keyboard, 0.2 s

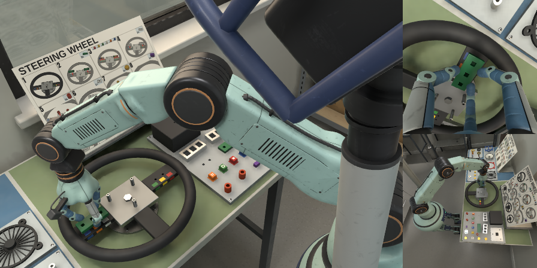R -315 760 539, 4 100 -5, -68 6 73, 34, tips 0 -30 147, 20 13 145, -18 13 144. Base. Camera 823, -3 68 74, 100 5 0

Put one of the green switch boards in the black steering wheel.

> f2 x15
